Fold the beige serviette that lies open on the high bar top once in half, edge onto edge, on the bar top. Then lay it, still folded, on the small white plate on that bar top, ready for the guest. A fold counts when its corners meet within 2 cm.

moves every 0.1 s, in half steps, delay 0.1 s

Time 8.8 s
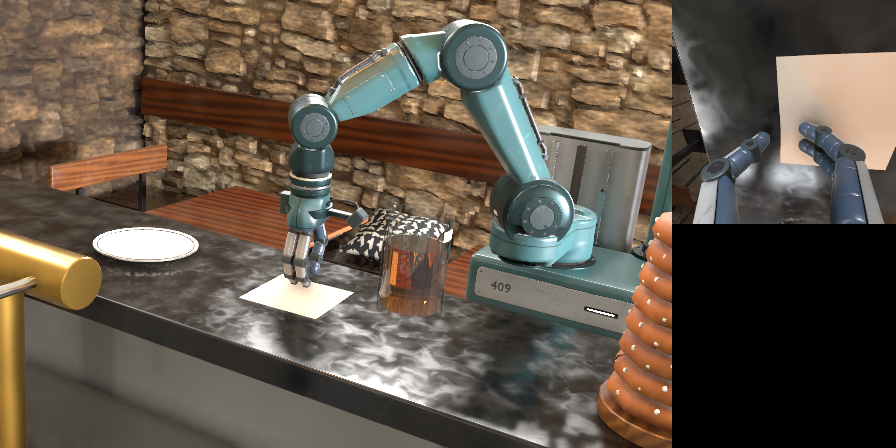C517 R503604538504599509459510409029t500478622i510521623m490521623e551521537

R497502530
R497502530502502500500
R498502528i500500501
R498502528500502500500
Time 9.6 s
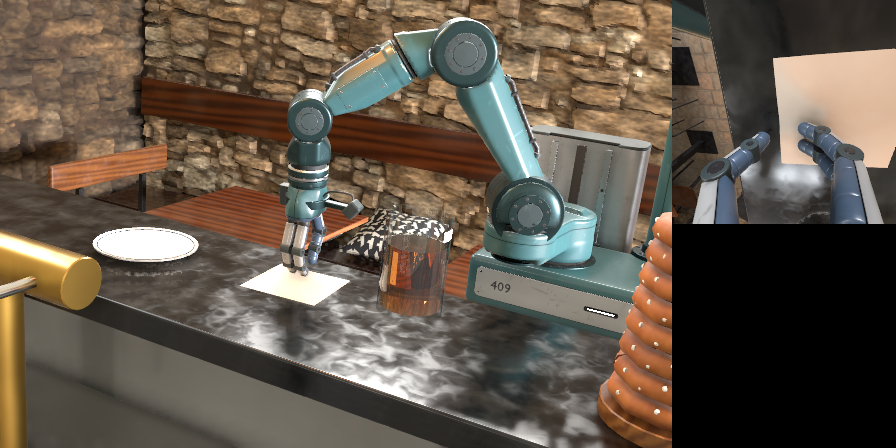C517 R501604550504599509457510410028t500478622i510520623m490520623e550521542

R497502530500502500500
R497502530500504500500
R498502528i500501500
R498502528
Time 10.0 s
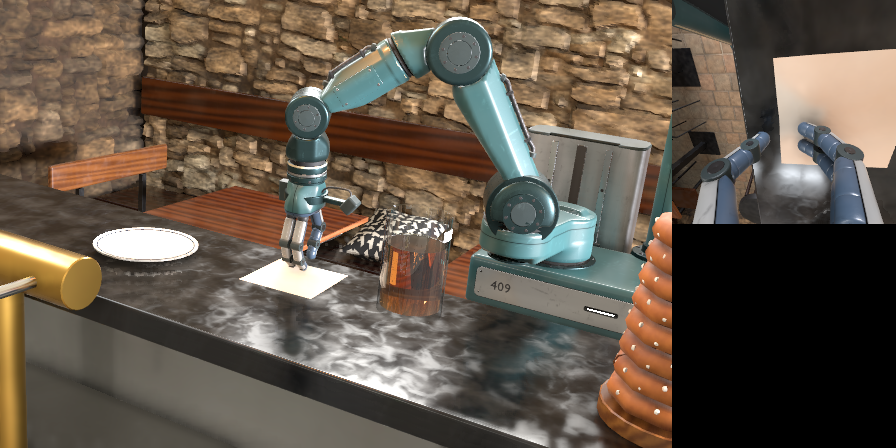C517 R501604555505600509455510411028t500478622i510520623m490520623e549521544

R498502528502502500500
R497502530
R497502530500502500500
R498502528500502500500
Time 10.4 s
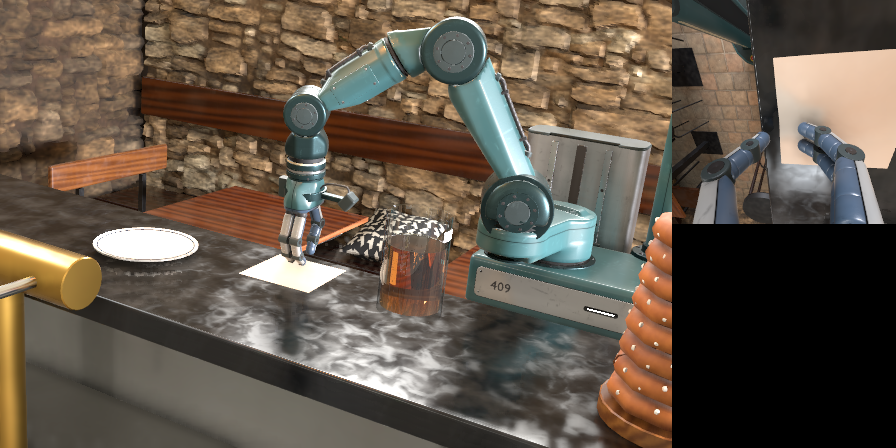C517 R500604562505599509454510412028t500478622i510520623m490520623e547521548

R498502528i500502501m500501500
R497502530502502500500
R498502528
R498502528500502500500
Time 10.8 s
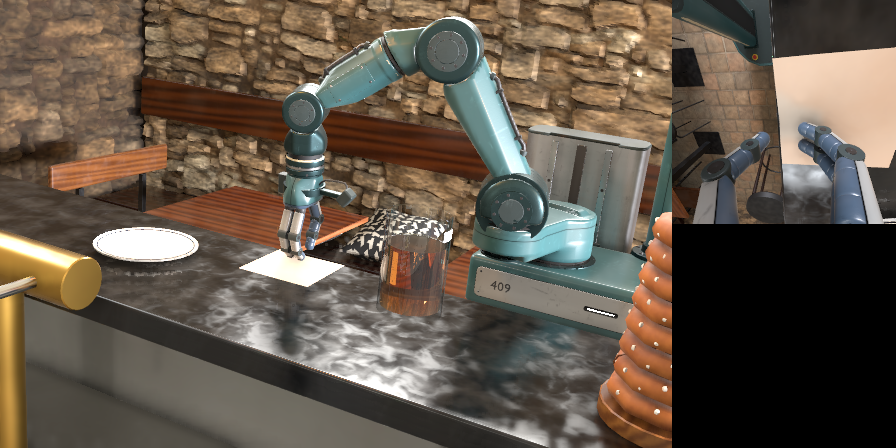C517 R499604568505599509453510413028t500478622i510521623m490521623e546521550

R498502528
R498502528500502500500
R499502522
R501502516498502502500i500501501
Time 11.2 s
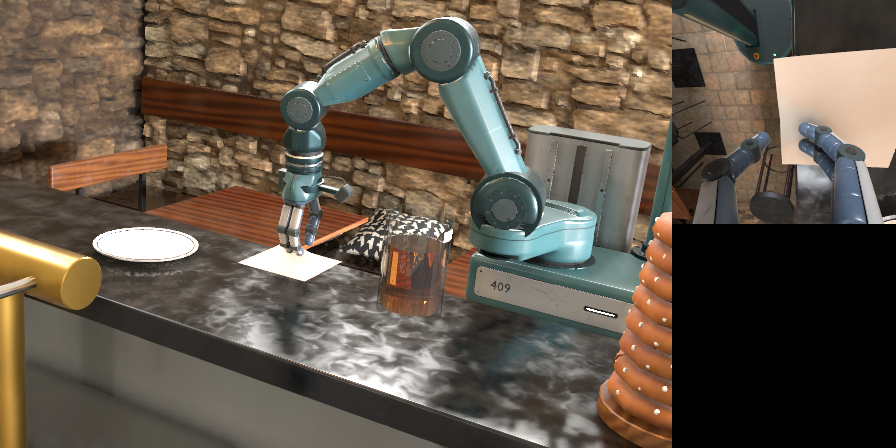C517 R499604572505600509452510413028t500478622i510521623m490521623e545521552

R505502509487502508500
R507502505476500512500
R507500505471498516500
R508500503469500517500
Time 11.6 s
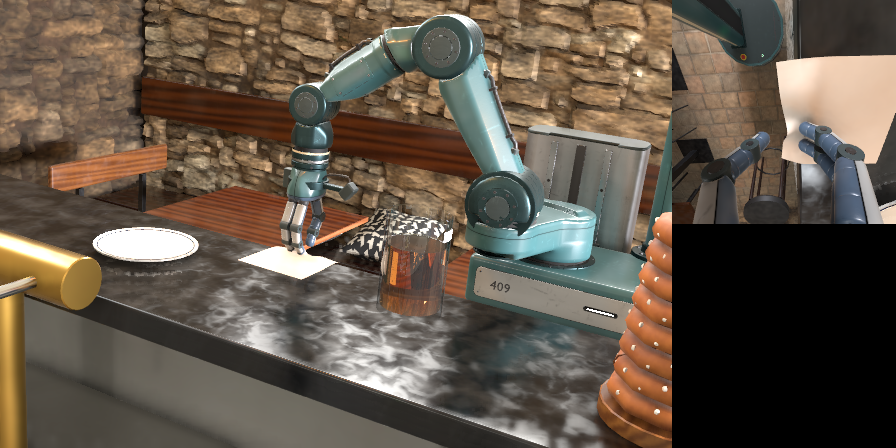C517 R500605573498600496451496413029t500478622i510522624m490521623e547520556

R510502504469500517500i500499499
R510504504469500517500
R508506501469500517500
R508508501469498517500e499510530
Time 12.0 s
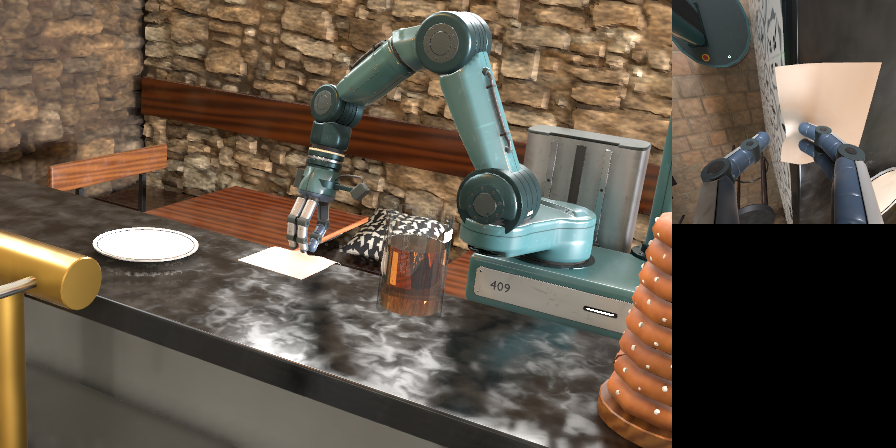C517 R501606573483594470454466418028t500478622i510521623m490521623e549519563

R508508501469498517500e497514534
R506506499469498517500e494514538
R506506499469500515500
R507508497469500515500
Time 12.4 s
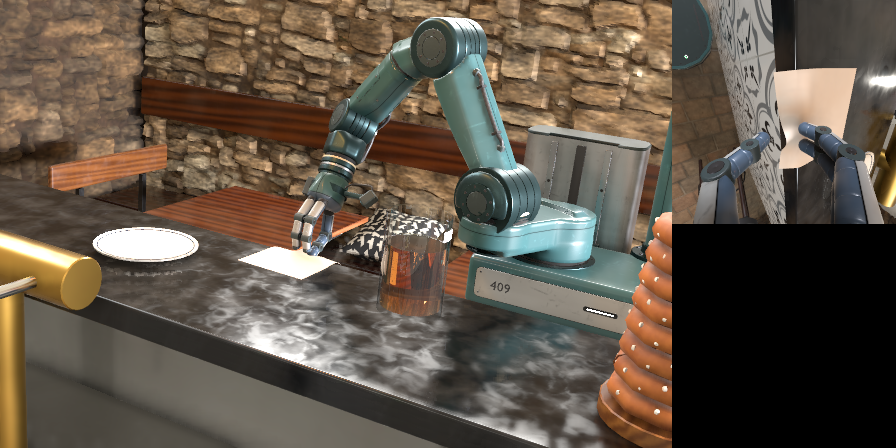C517 R502607573473583451460444427028t500478622i510521623m490521623e548522569

R503508492469498517500
R501504492473500516500
R499496492484500510500
R499490492
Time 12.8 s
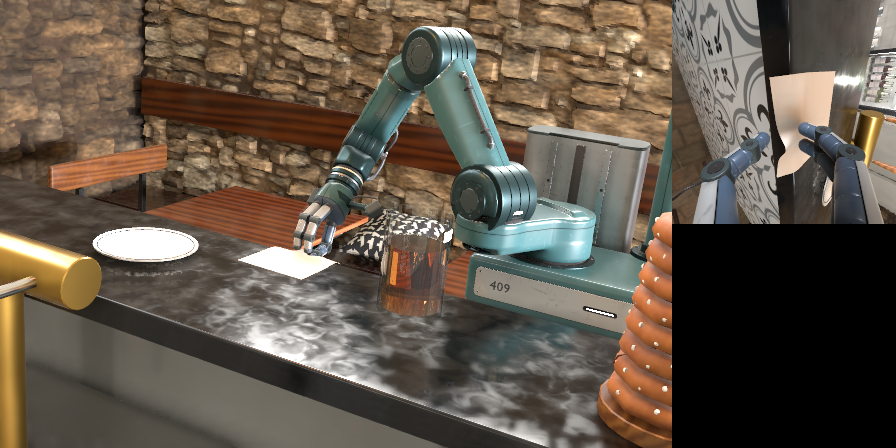C517 R502607571464567435468426441028t500478622i510521623m490521623e546526578

hold
hold
hold
Rt500501500i500498500
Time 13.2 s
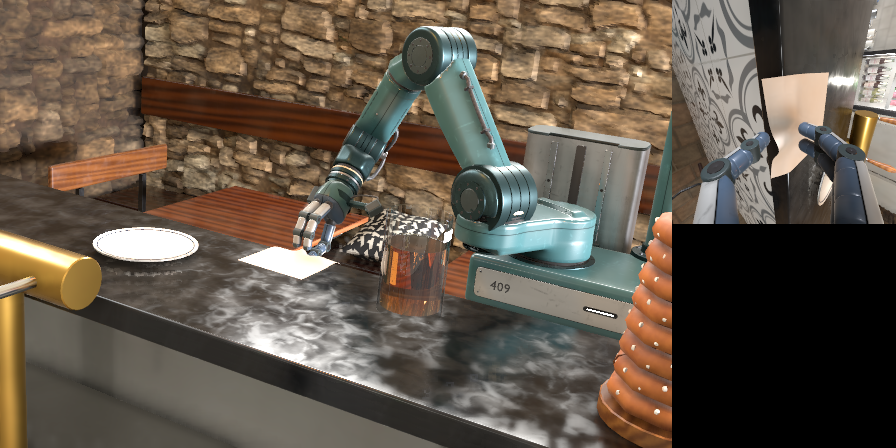C517 R502607571464567435468426441028t500478622i510521623m490521623e546526578

Rt500513500i500491501m500491501
hold
Rt500511500i500490500m500491501
Ri500491499m500491499
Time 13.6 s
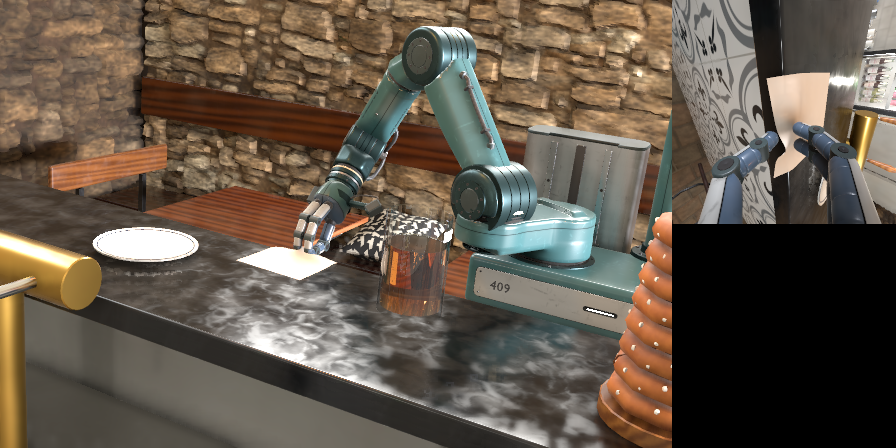C517 R502607571464567435468426441011t500489622i510514624m490515624e546526578

Rm500493499
hold
hold
hold
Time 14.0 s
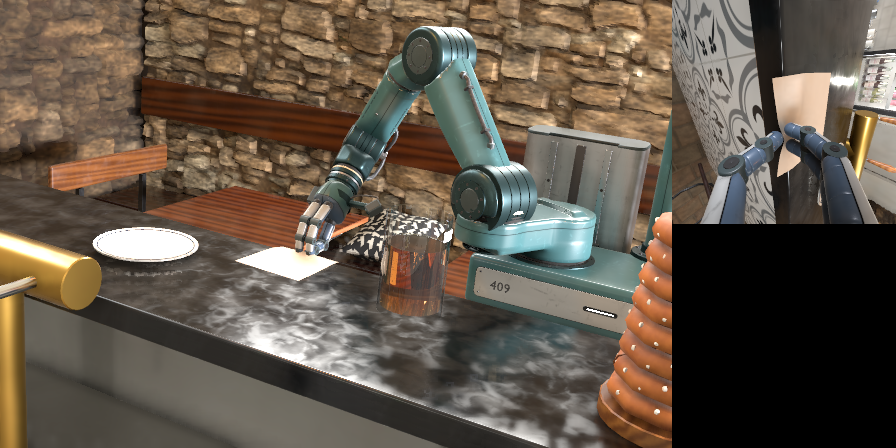C517 R502607571464567435468426441001t500492622i510507623m490507623e546526578

hold
R501490496
R501482494
R499478492
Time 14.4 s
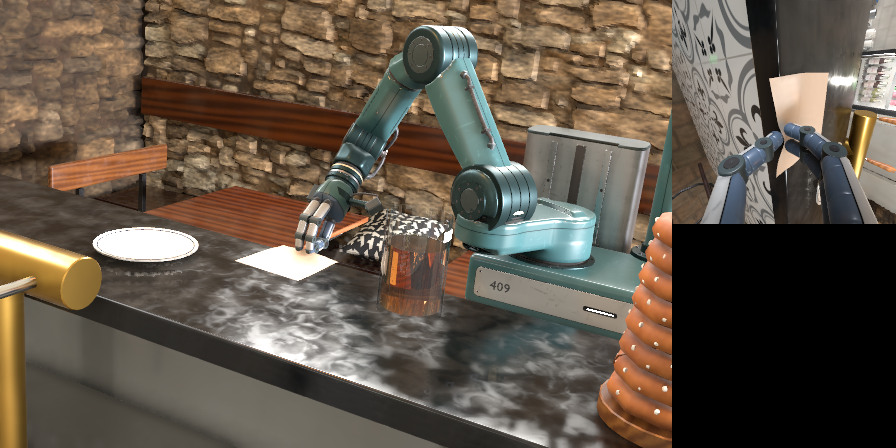C517 R501605570464567435468426441000t500492622i510507623m490507623e547525576

R497478491
R496478489
R494478487
R497486491
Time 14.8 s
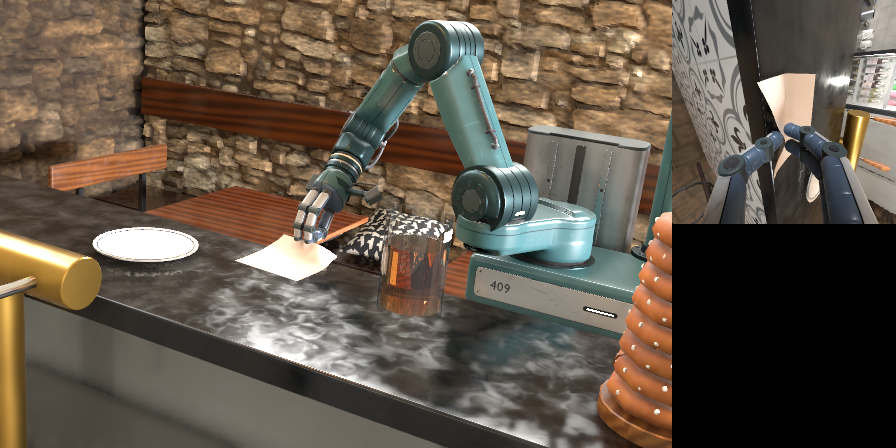C517 R500600568464567435468426441000t500492622i510507623m490507623e548523574

hold
hold
hold
hold
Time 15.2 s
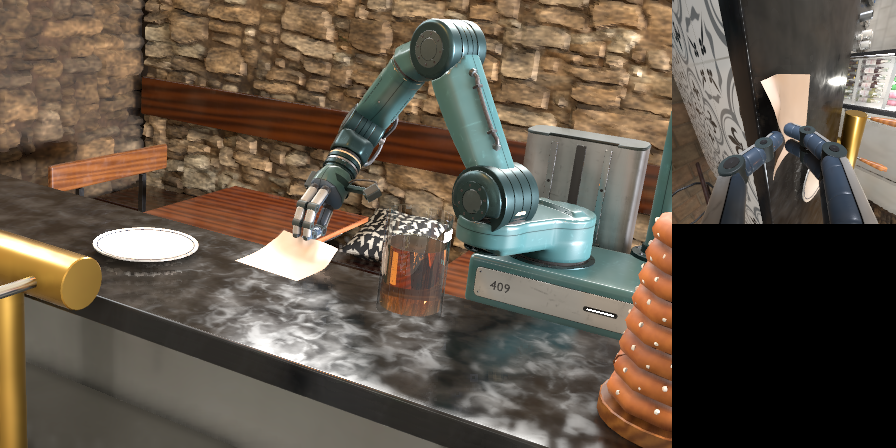C517 R500599568464567435468426441000t500492622i510507623m490507623e549523573

R500500500
hold
hold
hold
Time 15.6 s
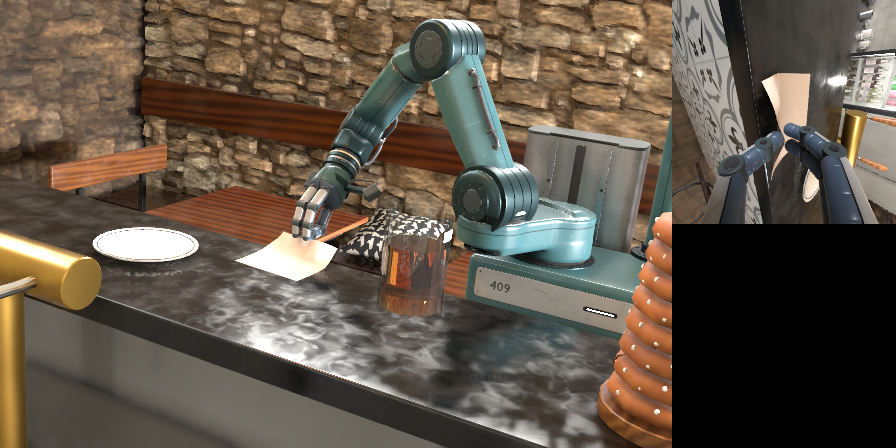C517 R500599568464567435468426441000t500492622i510507623m490507623e549523573

hold
hold
R495484491507500497500
R489472480513500492500
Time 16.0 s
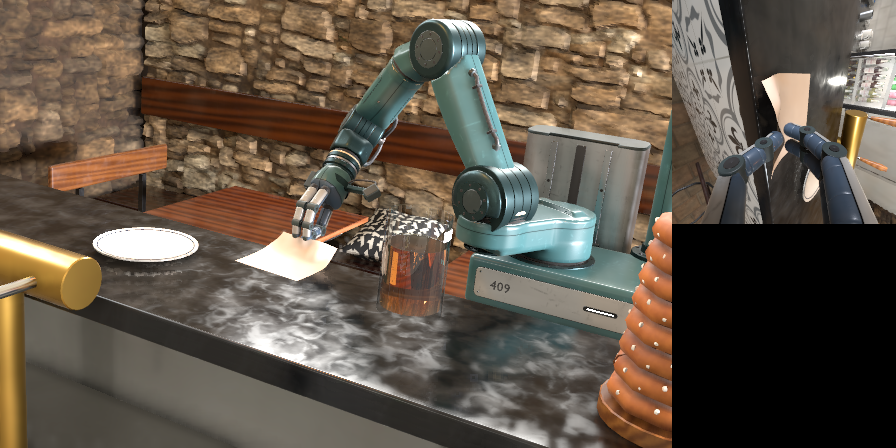C517 R500599568464567435468426441000t500492622i510507623m490507623e549523573

R488474474522502487500
R486480472529502484500
R486484474531502483500
R486488475531502483500
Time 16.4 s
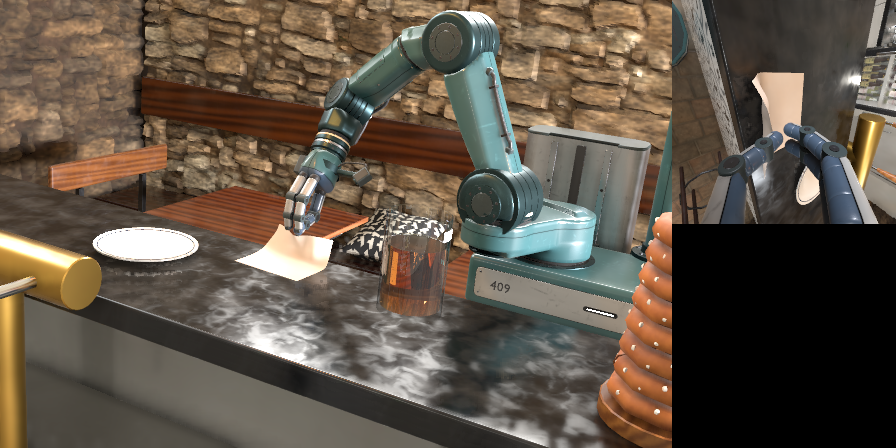C517 R496594562473583452459445427000t500492622i510507623m490507623e552518560

R486492475531502483500
R484496475531504483500
R484498475531504483500
R486502475531502483500
